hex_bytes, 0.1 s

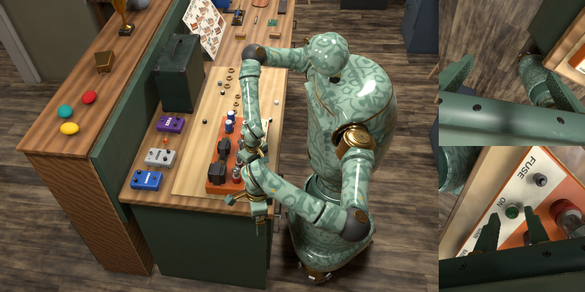R 41 1181 970, 0 100 -1, -77 0 -64, 38. L 35 1037 654, 0 100 0, -9 0 100, 110. Base. Camera 2079, -6 73 68, 100 8 0

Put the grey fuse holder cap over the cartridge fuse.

7FA7FD6EF8097F77F4A88800800800800800800000800800800
